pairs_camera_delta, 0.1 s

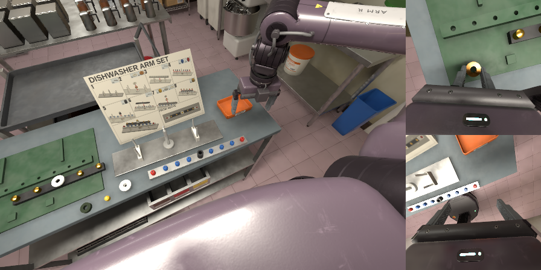R 164 -91 596, 0 54 84, 99 -12 7, 110. L -769 315 556, -5 18 98, 99 -10 7, 33. Base. Camera 1478, 0 -53 -85

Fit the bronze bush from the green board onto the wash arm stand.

R: position x=+1 y=+0 z=+0 rotation rx=+0.0 ry=+0.0 rz=+0.0 | L: position x=+41 y=-30 z=-6 rotation rx=+0.0 ry=+2.8 rz=+4.2 grip=-33 | base forward=+0 left=+0 turn_left=+0.0
